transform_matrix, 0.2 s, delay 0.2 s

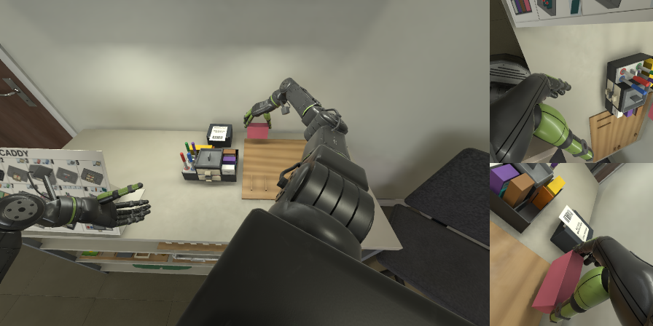R 384 -703 123, 12 -11 -99, 87 50 5, 96, tips 15 -11 123, 21 106 124, 4 103 125, -12 96 121, -28 96 106. L 464 -144 183, -43 -88 -20, -28 -8 96, 96, tips 15 12 123, 21 -106 124, 4 -106 125, -13 -107 122, -28 -104 102. Base. Head -58 47. Camera 65 -72 620, 36 -58 -73, -85 -53 0
right matrix: -0.487 0.865 0.120 0.384 0.860 0.499 -0.110 -0.703 -0.155 0.050 -0.987 0.123; gripper: 0.096; thumb: 0.015 -0.011 0.123; index: 0.021 0.106 0.124; middle: 0.004 0.103 0.125; ring: -0.012 0.096 0.121; little: -0.028 0.096 0.106
left matrix: 0.858 -0.277 -0.433 0.464 -0.469 -0.076 -0.880 -0.144 0.211 0.958 -0.196 0.183; gripper: 0.096; thumb: 0.015 0.012 0.123; index: 0.021 -0.106 0.124; middle: 0.004 -0.106 0.125; ring: -0.013 -0.107 0.122; little: -0.028 -0.104 0.102
base: 0.000 0.000 0.000
head: -1.012 0.821

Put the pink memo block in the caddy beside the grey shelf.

right matrix: -0.503 0.856 0.119 0.387 0.853 0.514 -0.093 -0.696 -0.140 0.055 -0.989 0.127; gripper: 0.085; thumb: 0.015 0.021 0.127; index: 0.020 0.087 0.129; middle: 0.004 0.089 0.125; little: -0.028 0.097 0.106
left matrix: 0.858 -0.277 -0.433 0.464 -0.469 -0.076 -0.880 -0.144 0.211 0.958 -0.195 0.182
